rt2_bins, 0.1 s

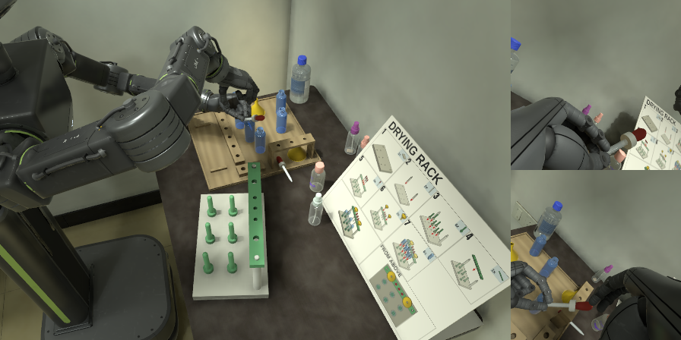R 523 -1 257, -1 0 -100, 98 17 -1, 44, tips 13 11 105, 20 67 105, 6 68 105, -9 34 55, -18 33 50. L 548 54 159, 33 -93 -14, -94 -32 -9, 0, tips 13 -33 104, 19 -44 104, 5 -47 105, -9 -35 48, -18 -35 44. Base. Camera 383 -762 875, 15 65 -75, 97 -24 -1

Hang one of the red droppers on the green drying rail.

0 128 128 128 128 128 128 116 128 128 128 128 128 128 128 128 128 128 128 128 128 128 128 123 122 127 116 125 131 255 128 128 128 128 128 128 128 128 128 128 128 128 128 128 128 128 128 128
